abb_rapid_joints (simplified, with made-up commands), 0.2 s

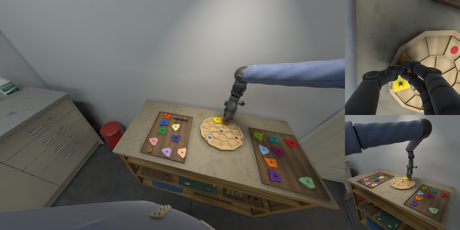R joints 101 23 -121 82 -67 17 -45, 862 -145 53, -7 0 -100, -97 -24 6, 0, tips 0 -8 175, 15 7 176, -15 5 177. Torso joints 708. Base. Camera 135 24 707, 66 25 -70, 35 -94 0
MoveAbsJ [101.3,22.7,-120.8,82.3,-67.0,16.7,-44.5], v10, fine, tool0;
g_MoveTo 0.0;
Set_thumb [0.0,-7.9,175.0];
Set_index [15.2,7.1,176.4];
Set_middle [-15.2,5.0,176.5];
Set_torso [708.1];
Set_base [0.0,0.0,0.0];

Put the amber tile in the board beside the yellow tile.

g_MoveTo 12.0;
Set_thumb [0.0,-20.0,176.5];
Set_index [15.2,18.7,177.8];
Set_middle [-15.2,18.1,177.9];
